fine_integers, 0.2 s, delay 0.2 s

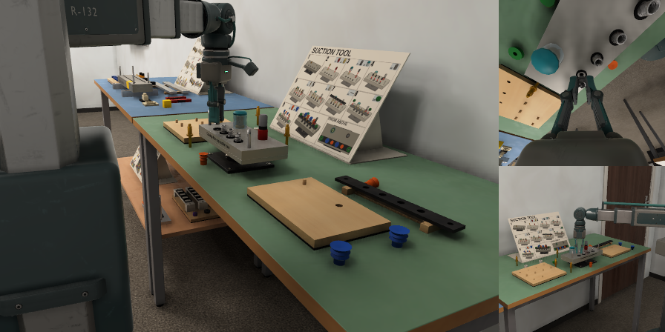R 473 -447 905, 1 0 -100, -73 68 0, 13. Base. Camera -490 -168 1109, 89 -34 -32, -35 -94 2
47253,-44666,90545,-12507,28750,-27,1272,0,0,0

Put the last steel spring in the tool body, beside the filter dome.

47294,-44776,89917,-12544,28807,-101,845,4,0,0
